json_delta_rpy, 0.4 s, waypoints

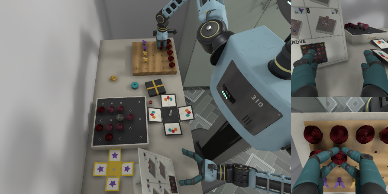R 48 -651 819, 0 0 -100, 34 94 0, 4, tips 19 -8 128, 19 12 129, -19 7 128, -19 -12 130. L 274 63 816, 80 -54 -26, -56 -83 0, 112, tips 19 66 131, 19 -66 131, -19 -66 131, -19 66 131. Base. Camera 483 142 1642, -20 -49 -85, -92 39 -1

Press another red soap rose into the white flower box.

{"right": {"position": {"x": 8.5, "y": 7.3, "z": 63.1}, "grip": 0.00, "thumb": {"thumb_x": -0.2, "thumb_y": 1.5, "thumb_z": -0.6}, "index": {"index_x": 0.0, "index_y": -8.9, "index_z": -3.9}, "middle": {"middle_x": 0.0, "middle_y": -3.7, "middle_z": -1.5}, "ring": {"ring_x": 0.0, "ring_y": 9.6, "ring_z": -4.2}}, "left": {"position": {"x": -0.1, "y": -0.1, "z": 0.0}, "rotation": {"roll": -0.1, "pitch": 0.1, "yaw": 0.0}, "thumb": {"thumb_x": 0.0, "thumb_y": 0.1, "thumb_z": 0.0}, "index": {"index_x": 0.0, "index_y": -0.1, "index_z": 0.0}, "middle": {"middle_x": 0.0, "middle_y": -0.1, "middle_z": -0.1}}, "base": {"forward": 0.1, "left": 0.0, "turn_left": 0.0}}
